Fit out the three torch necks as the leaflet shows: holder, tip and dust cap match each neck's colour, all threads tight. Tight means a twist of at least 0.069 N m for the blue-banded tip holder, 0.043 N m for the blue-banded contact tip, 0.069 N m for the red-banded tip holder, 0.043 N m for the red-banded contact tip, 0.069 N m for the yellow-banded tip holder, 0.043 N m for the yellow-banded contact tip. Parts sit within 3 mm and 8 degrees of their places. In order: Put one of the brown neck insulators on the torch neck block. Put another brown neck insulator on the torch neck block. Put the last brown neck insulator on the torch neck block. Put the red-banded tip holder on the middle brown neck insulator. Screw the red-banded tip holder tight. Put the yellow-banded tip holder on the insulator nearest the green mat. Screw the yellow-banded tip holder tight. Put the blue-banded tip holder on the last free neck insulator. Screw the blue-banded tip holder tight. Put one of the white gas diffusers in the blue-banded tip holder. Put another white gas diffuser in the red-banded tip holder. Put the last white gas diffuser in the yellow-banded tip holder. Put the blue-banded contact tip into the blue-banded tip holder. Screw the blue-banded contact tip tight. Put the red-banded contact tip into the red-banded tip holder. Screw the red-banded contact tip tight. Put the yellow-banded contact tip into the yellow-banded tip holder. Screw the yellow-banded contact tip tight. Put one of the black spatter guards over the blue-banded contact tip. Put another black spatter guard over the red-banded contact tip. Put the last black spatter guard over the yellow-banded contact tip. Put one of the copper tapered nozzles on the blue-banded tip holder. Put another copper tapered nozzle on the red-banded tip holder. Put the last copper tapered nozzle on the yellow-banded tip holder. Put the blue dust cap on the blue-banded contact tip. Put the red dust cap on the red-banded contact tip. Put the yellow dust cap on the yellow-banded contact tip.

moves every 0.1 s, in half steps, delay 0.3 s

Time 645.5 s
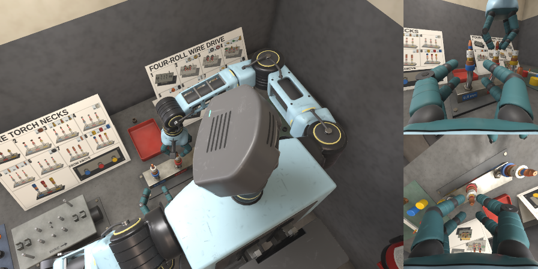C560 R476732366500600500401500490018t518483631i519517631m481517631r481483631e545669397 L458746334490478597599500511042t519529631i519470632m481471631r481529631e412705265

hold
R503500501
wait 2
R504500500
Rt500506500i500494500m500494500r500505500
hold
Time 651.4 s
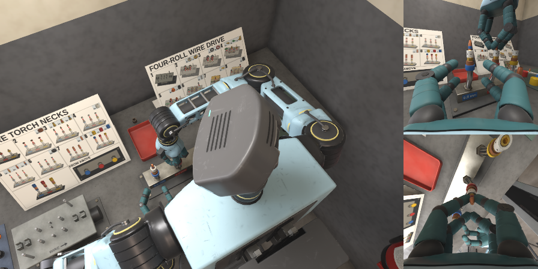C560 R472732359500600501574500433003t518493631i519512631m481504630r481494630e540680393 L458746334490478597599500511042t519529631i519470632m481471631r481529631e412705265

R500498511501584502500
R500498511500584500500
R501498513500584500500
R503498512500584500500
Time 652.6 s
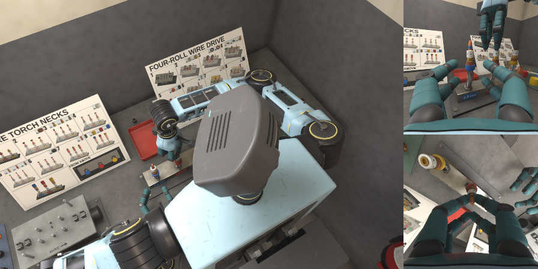C560 R472732365500600500452500412003t518493631i519512631m481504630r481494630e543686392 L458746334490478597599500511042t519529631i519470632m481471631r481529631e412705265

hold
hold
R502496499
Rt500511496i500483492m500486493r500514493
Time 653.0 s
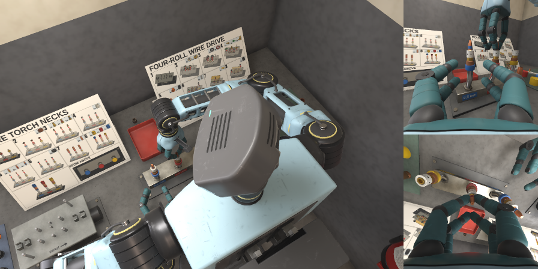C560 R473732366501600500431500428003t518493631i519512631m481504630r481494630e544687392 L458746334490478597599500511042t519529631i519470632m481471631r481529631e412705266

Rt500504499i500494498m500495498r500505498
Rt500499500i500501500m500501500r500499500
Rt500497500i500503500m500503500r500497500
Rt500495499i500505499m500505499r500495499
Rt500491499i500508499m500510500r500492500
Rt500493500i500505500
Ri500499500m500507501
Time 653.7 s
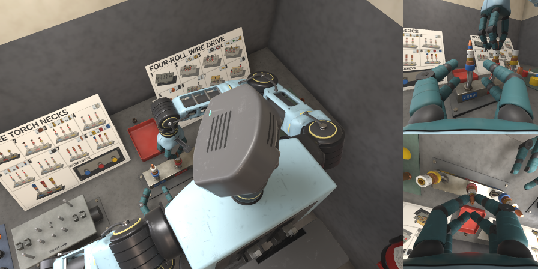C560 R473732366501600500431500428010t518489631i519515632m481507630r481491630e543687392 L458746334490478597599500511042t519529631i519470632m481471631r481529631e412705266

Rt500499500i500497500r500497501
hold
hold
R501500497501482502500m500501500
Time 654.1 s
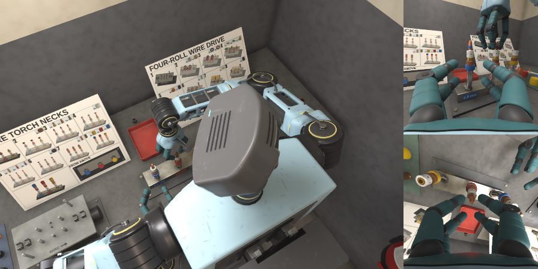C560 R473732366501600500431500428020t518483631i519519631m481516631r481484631e543687392 L458746334490478597599500511042t519529631i519470632m481471631r481529631e412705266

R498500495501460502500
R496500491500430500500
R494500487500406500500
R495500483500390500500
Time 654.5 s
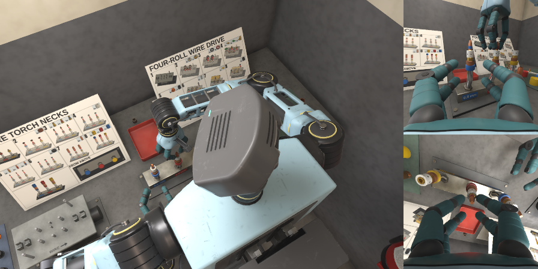C560 R472732365500600500440500420018t518483631i519517631m481517631r481483631e543686392 L458746334490478597599500511042t519529631i519470632m481471631r481529631e412705266

R496498482500384500500
R500498480500384500500
R505500481500382500500
R506500480500382500500
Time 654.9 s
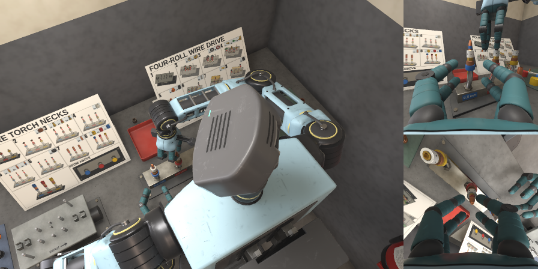C560 R471732363500600500487500401018t518483631i519517631m481517631r481483631e541684392 L458746334490478597599500511042t519529631i519470632m481471631r481529631e412705266

R509500481500382500500
R512500482500382500500
R513498485500382500500
R516498486500382500500
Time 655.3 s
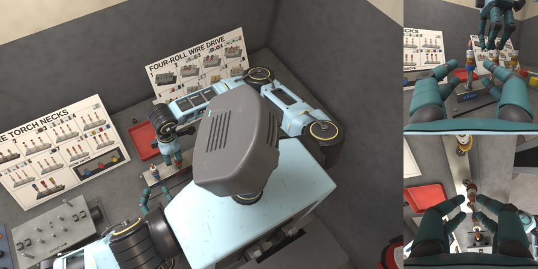C560 R471732360500600501551500414018t518483631i519517631m481517631r481483631e540681393 L458746334490478597599500511042t519529631i519470632m481471631r481529631e412705266

R519500489500382500500
R520500491500382500500
R521500493500382500500
R521498497500382500500
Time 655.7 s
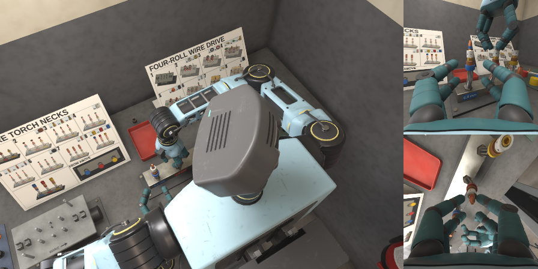C560 R473732358500600501596500470018t518483631i519517631m481517631r481483631e541679394 L458746334490478597599500511042t519529631i519470632m481471631r481529631e412705266

R520498500500384500500
R521498504500384500500
R520498506500382500500
R519498509500382500500
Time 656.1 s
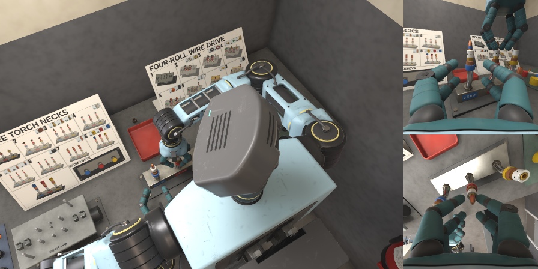C560 R476732357500600501596500527018t518483631i519517631m481517631r481483631e543676395 L458746334490478597599500511042t519529631i519470632m481471631r481529631e412705266

R516498512500382500500
R515500513500382500500
R511500515500382500500
R510498517500382500500
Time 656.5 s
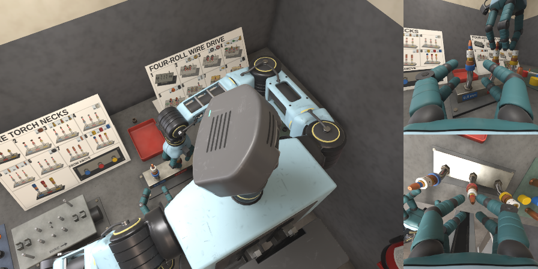C560 R479732359499600500560500580018t518483631i519517631m481517631r481483631e545674396 L458746334490478597599500511042t519529631i519470632m481471631r481529631e412705266

R506498519500382500500
R504498518500382500500
R501500517500382500500
R496500517500382500500
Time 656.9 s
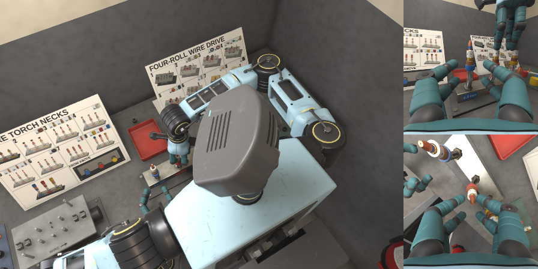C560 R480732361500600500498500600018t518483631i519517631m481517631r481483631e547672397 L458746334490478597599500511042t519529631i519470632m481471631r481529631e412705266

R495500518500382500500
R491498515500382500500
R490498513500382500500
R489498509501382502500
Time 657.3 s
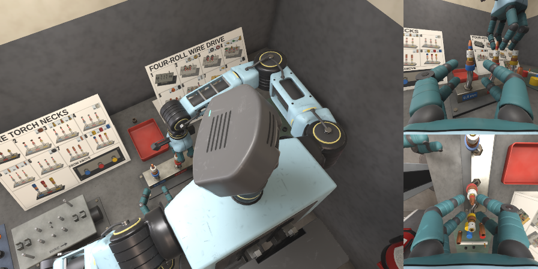C560 R479732364500600499437500578018t518483631i519517631m481517631r481483631e548671398 L458746334490478597599500511042t519529631i519470632m481471631r481529631e412705266

R488500507501386502500
R488498503501400502500
R492498501500420500500
R496498500502450499500
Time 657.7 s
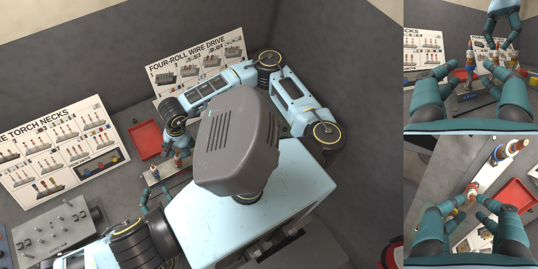C560 R477732366500600499401500517018t518483631i519517631m481517631r481483631e547669398 L458746334490478597599500511042t519529631i519470632m481471631r481529631e412705266

hold
hold
R502498499500498500500
hold
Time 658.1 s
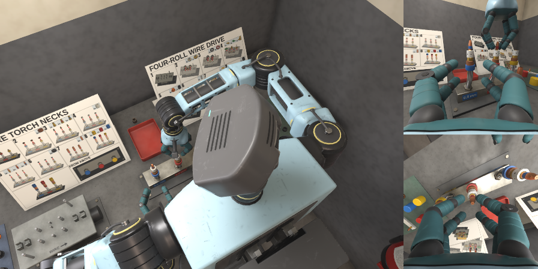C560 R476732366500600500401500488018t518483631i519517631m481517631r481483631e546669397 L458746334490478597599500511042t519529631i519470632m481471631r481529631e412705266

hold
R504500498
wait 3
R502500499
hold
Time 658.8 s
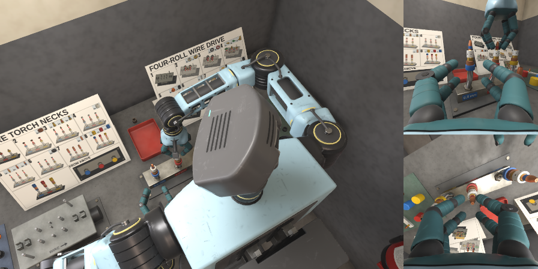C560 R476732366500600500401500488018t518483631i519517631m481517631r481483631e545669397 L458746334490478597599500511042t519529631i519470632m481471631r481529631e412705266

hold
R502498499
R502498499t500505500i500495500m500495500r500506500
hold
Ri500495500m500495500
Rt500505500i500499500m500495500r500506500
Rt500505500m500495500r500506500
Rt500505500m500495500r500506500
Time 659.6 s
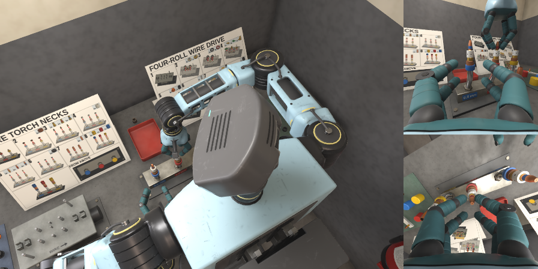C560 R476732366500600500401500488010t518487631i519514631m481513631r481488631e545669397 L458746334490478597599500511042t519529631i519470632m481471631r481529631e412705266

Rt501500500m500495500r500505500
Rt500501500i500498500m500497500r500501500
Rt500506498i500490497m500493497r500508496
Rt500511495i500483492m500485492r500516491
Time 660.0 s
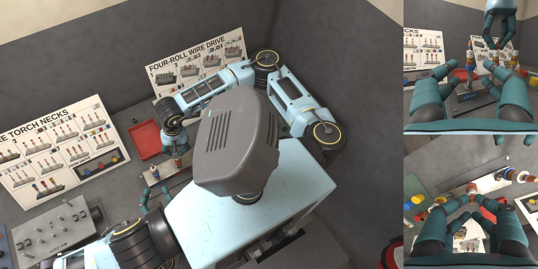C560 R476732366500600500401500488007t518491631i519515632m481508631r481494632e545669397 L458746334490478597599500511042t519529631i519470632m481471631r481529631e412705266

Rt500514492i500478489m500480488r500521487
Rt500514493m500481489r500520488
hold
Ri500479490
Rt500511495i500482492m500484492r500517491
Rt500507497i500488495m500490495r500511495
Rt500506498i500490496m500492496r500509496
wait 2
R504500498500514500500
R508500499500538500500
R512500497500562500500
R514498496501576502500
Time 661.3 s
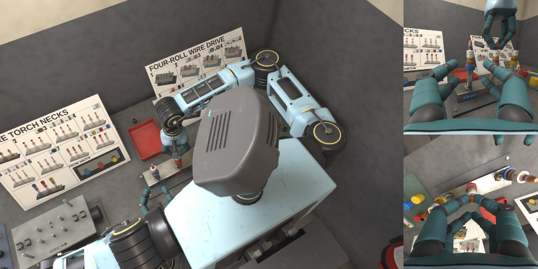C560 R476732366500600500401500489005t518492631i519513631m481507631r481495631e545669397 L458746334490478597599500511042t519529631i519470632m481471631r481529631e412705266

R515498495501582502500t500508497i500489496m500490496r500510495
R515498495499584503500t500509496i500487495m500488495r500512494
R513498494498584501500t500510495i500485493m500486493r500514492
R512498493498584501500t500511495i500482492m500484492r500516492
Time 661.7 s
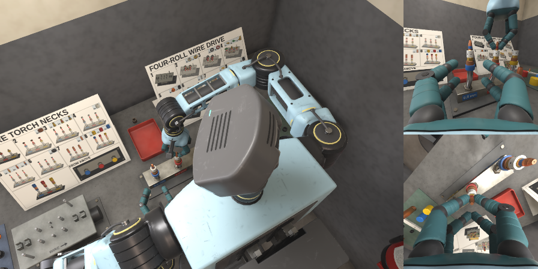C560 R477732366500600500403500526004t518492631i519513631m481507631r481495631e547669397 L458746334490478597599500511042t519529631i519470632m481471631r481529631e412705266

R511498491500584500500t500512494i500480490m500483490r500518490
R510498489500584500500t500513493i500479490m500482489r500519489
R510498487500584500500t500514493m500481489r500520489
R508498488500584500500
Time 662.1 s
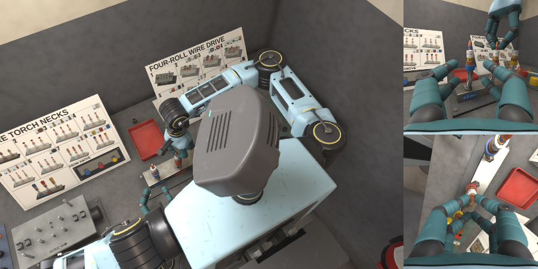C560 R479732365500600500425500567004t518492631i519512631m481506631r481496631e548670398 L458746334490478597599500511042t519529631i519470632m481471631r481529631e412705266

R505498487500582500500
R505498487500582500500
R502498486498584501500
R501500487499584503500
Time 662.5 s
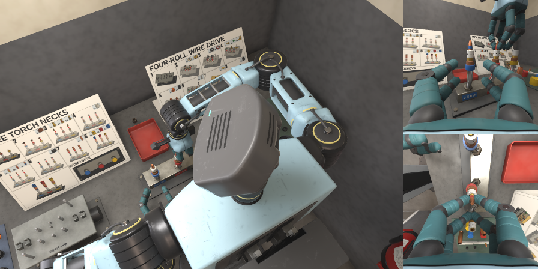C560 R480732363500600500463500593003t518492631i519512631m481506630r481496631e548671398 L458746334490478597599500511042t519529631i519470632m481471631r481529631e412705266

R501500487501584502500
R498498486500584500500
R496498486500584500500
R496498486500584500500
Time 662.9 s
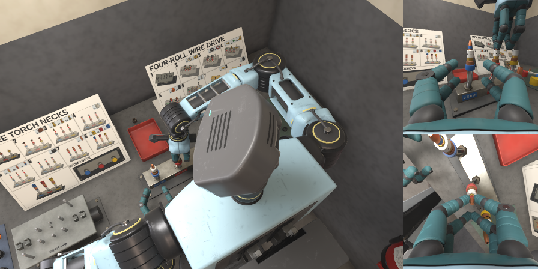C560 R480732361499600500509500600003t518492631i519512631m481506630r481496631e547673397 L458746334490478597599500511042t519529631i519470632m481471631r481529631e412705266

R494498487500582500500
R494498487500582500500
R493498488498582501500
R491498489501584502500
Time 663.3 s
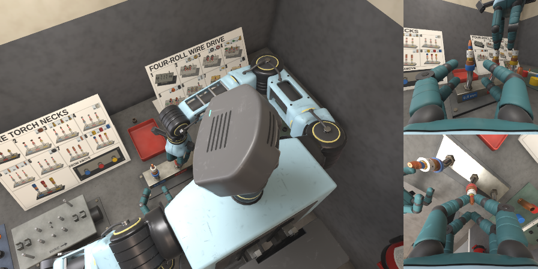C560 R479732359500600500553500585003t518492630i519512631m481506630r481496631e545674396 L458746334490478597599500511042t519529631i519470632m481471631r481529631e412705266

R492498491501584502500
R490498491501584502500
R489498494500582500500
R488498497500582500500
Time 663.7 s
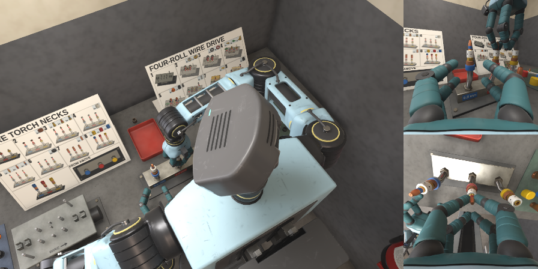C560 R477732358499600500586500552003t518493630i519512631m481506630r481496631e544676395 L458746334490478597599500511042t519529631i519470632m481471631r481529631e412705266

R488498497500582500500
R488498499501584502500
R488498499501584502500
R489498500501584502500
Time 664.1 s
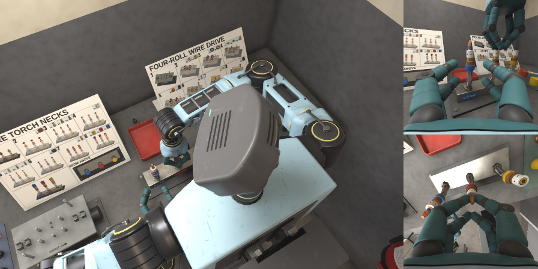C560 R475732357500600501600500508003t518493630i519512631m481506630r481496631e542677394 L458746334490478597599500511042t519529631i519470632m481471631r481529631e412705266

R490498502500582500500
R491498504498582501500
R491498504498582501500t501513494i500478489
R492498506501584502500
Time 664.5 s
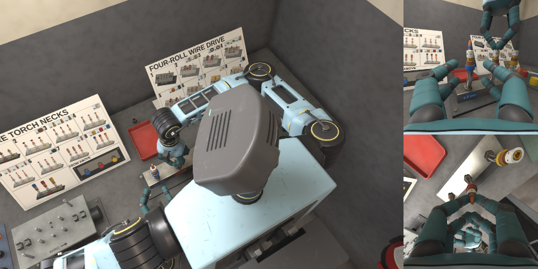C560 R473732358500600501593501462003t518493630i519512631m481506630r481496631e541678393 L458746334490478597599500511042t519529631i519470632m481471631r481529631e412705266

R492498508500584500500
R495498509500584500500
R496498511500584500500
R496498511500584500500
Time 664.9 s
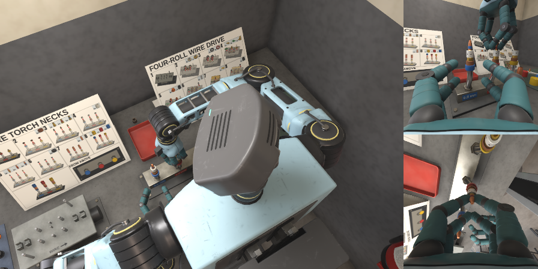C560 R471732360500600500561500421003t519493631i519512631m481506630r481496631e540680393 L458746334490478597599500511042t519529631i519470632m481471631r481529631e412705266

R499498512500584500500
R500498511501582502500
R503498512501582502500
R503498512500584500500
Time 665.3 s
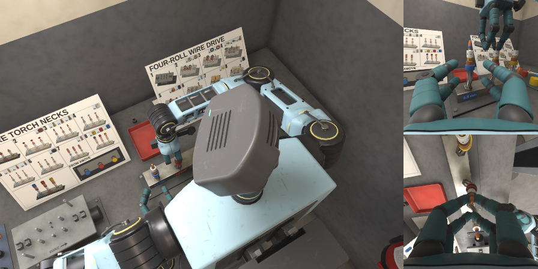C560 R471732361500600500525500403003t519492631i519512631m481506630r481496631e540682393 L458746334490478597599500511042t519529631i519470632m481471631r481529631e412705266

R505498511500584500500
R505498511500584500500
R507498510500584500500
R508498509500584500500
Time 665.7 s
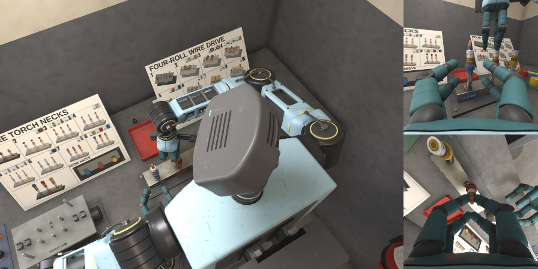C560 R471732364500600500473500404003t519492631i519512631m481506630r481496631e542683393 L458746334490478597599500511042t519529631i519470632m481471631r481529631e412705266

R510498507500570500500
R506498504500544500500
hold
hold
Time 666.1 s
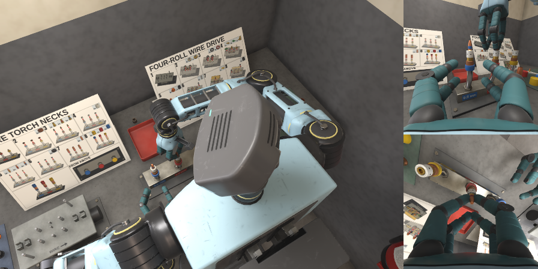C560 R472732365500600500438500422003t519492631i519512631m481506630r481496631e543685393 L458746334490478597599500511042t519529631i519470632m481471631r481529631e412705266

hold
hold
Rt500507497i500489495m500490495r500510495
Rt500499500i500499500m500499500r500499500
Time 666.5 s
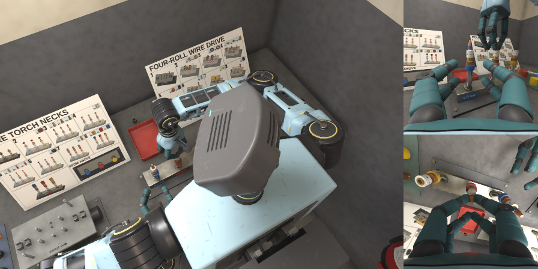C560 R473732365500600500431500428005t519491631i519512631m481507630r481495631e543686393 L458746334490478597599500511042t519529631i519470632m481471631r481529631e412705266

Rt500498500i500502500m500502500r500498500
Rt500496500i500504500m500504500r500496500
Rt500493500i500508500m500508500r500490500
Rt500492500m500508500
Rt500495500i500502500
Rt500499500i500499500r500496500
hold
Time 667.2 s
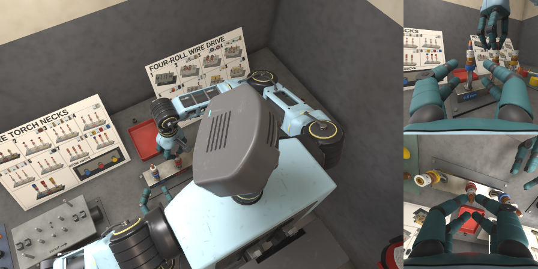C560 R472732365500600500431500427018t519484631i519518631m481513631r481487631e543686393 L458746334490478597599500511042t519529631i519470632m481471631r481529631e412705266

hold
R501498497500482500500i500499500
R499498494500462500500
R497498488500430500500m500501500
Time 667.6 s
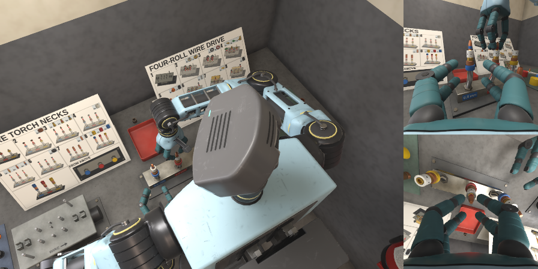C560 R472732365500600500431500427018t519483631i519518631m481516631r481483631e543686393 L458746334490478597599500511042t519529631i519470632m481471631r481529631e412705266

R495500485501408502500
R495500483501390502500
R496500482500384500500
R501498482500382500500
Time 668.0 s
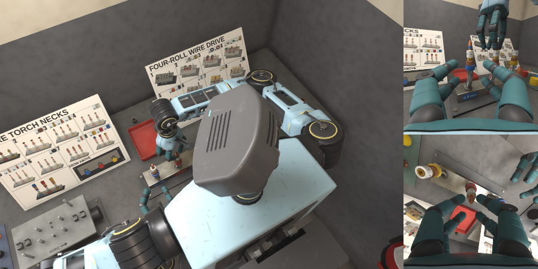C560 R472732364500600500456500410018t519483631i519517631m481517631r481483631e542684393 L458746334490478597599500511042t519529631i519470632m481471631r481529631e412705266

R503498481500382500500
R506498480500382500500
R509500481500382500500
R512498482500382500500
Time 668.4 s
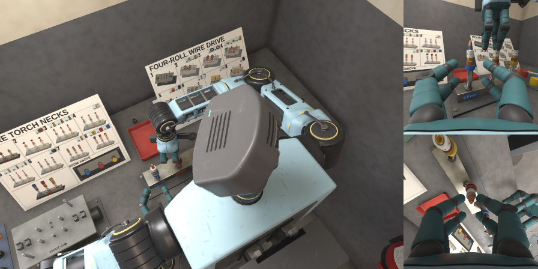C560 R471732361500600500528500404018t519483631i519517631m481517631r481483631e541681393 L458746334490478597599500511042t519529631i519470632m481471631r481529631e412705266

R513500485500382500500
R516498486500382500500
R517498490500382500500
R521500493501382502500
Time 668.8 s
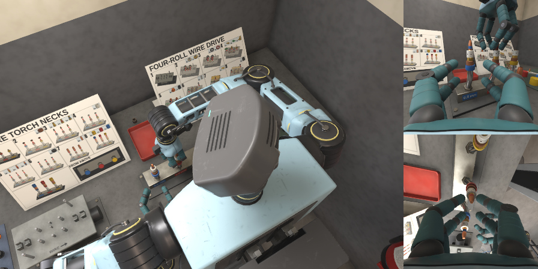C560 R472732358500600500581500441018t519483631i519517631m481517631r481483631e540679393 L458746334490478597599500511042t519529631i519470632m481471631r481529631e412705266

R523500497501382502500
R523498498500382500500
R522498501500382500500
R521498504500382500500
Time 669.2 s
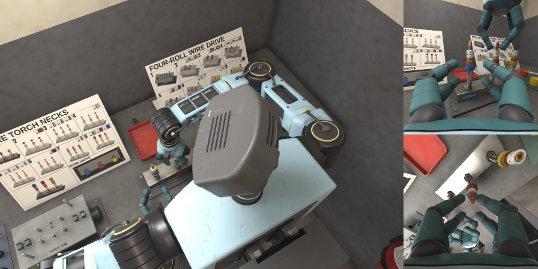C560 R474732357499600501600501495018t519483631i519517631m481517631r481483631e542677394 L458746334490478597599500511042t519529631i519470632m481471631r481529631e412705266

R518498507500382500500
R517498510502382499500
R516500512502382499500
R515500515500382500500
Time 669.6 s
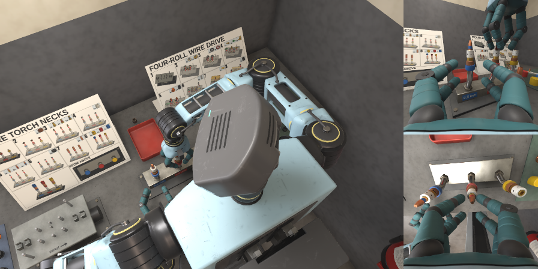C560 R478732358499600500577501564018t519483631i519517631m481517631r481483631e544675396 L458746334490478597599500511042t519529631i519470632m481471631r481529631e412705266

R512500517500382500500
R510498517500382500500
R505498517500382500500
R503498516500382500500
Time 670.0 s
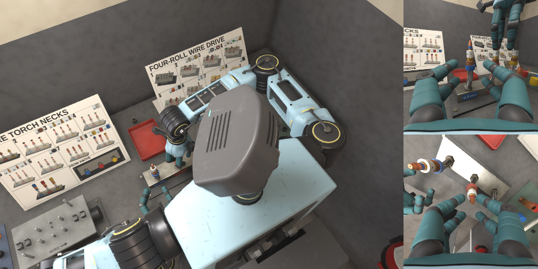C560 R480732360499600500522500597017t519483631i519517631m481517631r481483631e547673397 L458746334490478597599500511042t519529631i519470632m481471631r481529631e412705266

R501500517500382500500
R498500516500382500500
R496500515500382500500
R491498515500382500500
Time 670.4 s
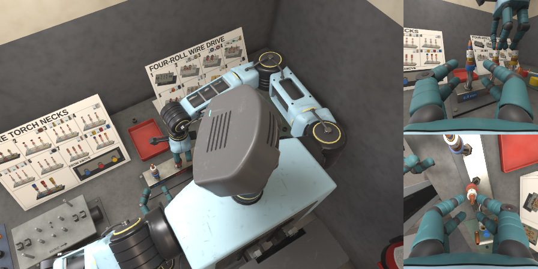C560 R480732363499600500458500591017t519483631i519517631m481517631r481483631e548671398 L458746334490478597599500511042t519529631i519470632m481471631r481529631e412705266

R488498512502382499500
R486498508503382501500
R485500506501386502500
R486500504500400500500
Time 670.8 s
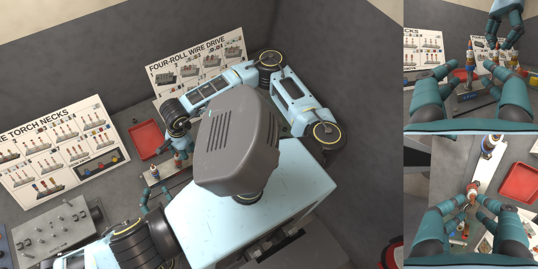C560 R479732365500600499415500553017t519483631i519517631m481517631r481483631e547670398 L458746334490478597599500511042t519529631i519470632m481471631r481529631e412705266

R490500502500420500500
R494498501500450500500
hold
R502498499
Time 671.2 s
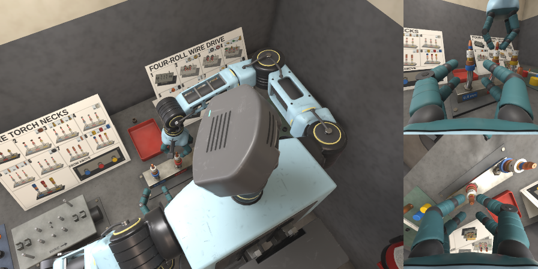C560 R476732366500600500400500498018t519483631i519517631m481517631r481483631e546669397 L458746334490478597599500511042t519529631i519470632m481471631r481529631e412705266

hold
hold
R504500500
hold
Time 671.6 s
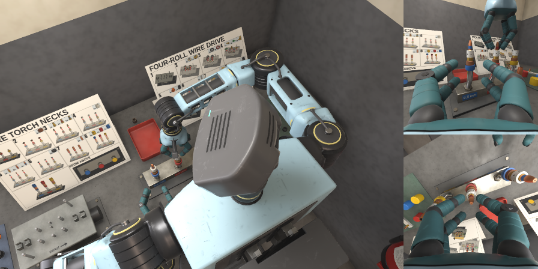C560 R476732366500600500401500487017t519483631i519517631m481517631r481483631e545668397 L458746334490478597599500511042t519529631i519470632m481471631r481529631e412705266

R503500501
R503500501
Rt500505500i500494500m500496500r500505500
hold
Rt500506500m500496500r500505500
Rt500506500i500499500m500496501r500505500
Rt500505500m500496500r500505500
Rt500501500m500496500r500505500
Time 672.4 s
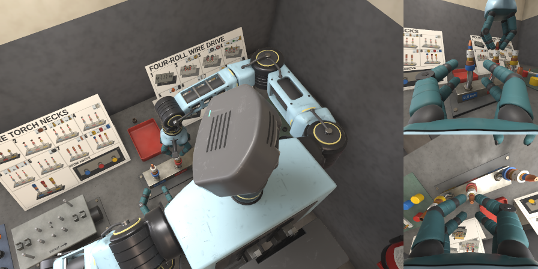C560 R475732367500600500401500487009t519488631i519513632m481514631r481487631e545669397 L458746334490478597599500511042t519529631i519470632m481471631r481529631e412705266

Rm500495500r500505500
Rm500495500r500505500
Rm500495500
Rt500504498i500494498m500496498r500504498
